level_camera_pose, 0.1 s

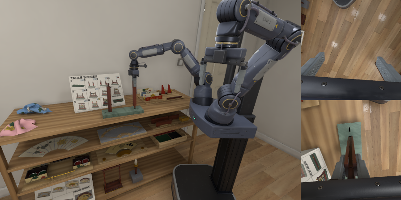R -115 312 1125, 0 100 0, 36 0 -93, 19. L 237 129 498, 0 100 0, 72 0 -70, 110. Base. Camera 544, 1 36 93, 100 -3 0
R471578531500600500536500407019 L559532374500600500572500430110 B500500500

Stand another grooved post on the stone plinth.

R472579532500600500536500407000 L559532375500600500572500430110
